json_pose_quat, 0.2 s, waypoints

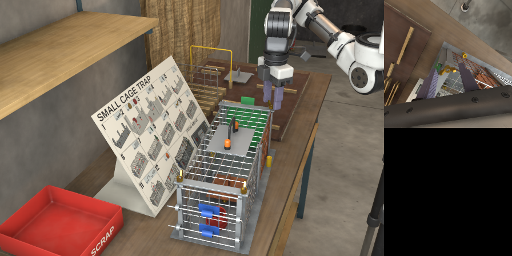R 490 176 183, 0 0 -100, -72 69 0, 43. Base. Camera 258 1240 732, 36 -78 -51, -91 -40 -2
{"arm": {"position": [0.490, 0.176, 0.183], "rotation": [0.000, 0.393, -0.920, -0.001], "gripper": 0.043}, "base": [0.000, 0.000, 0.000]}

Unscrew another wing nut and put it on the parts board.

{"arm": {"gripper": 0.003}}
